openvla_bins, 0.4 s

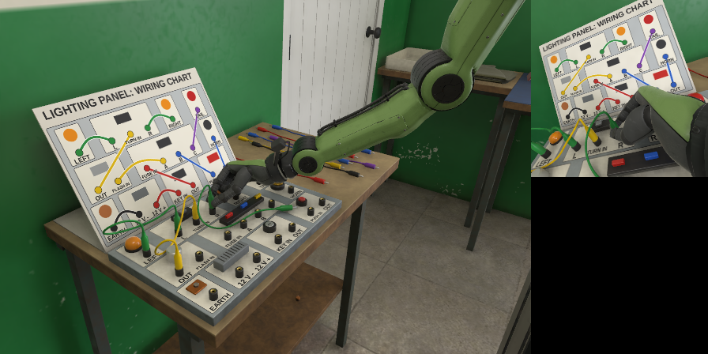R -109 49 889, -67 73 -13, -58 -40 71, 0, tips 18 37 125, 18 57 126, 7 45 63, -10 43 56. Camera 1332, 1 -88 -47

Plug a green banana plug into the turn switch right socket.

130 129 128 128 128 128 0 128 128 128 128 128 128 128 128 128 128 128 128
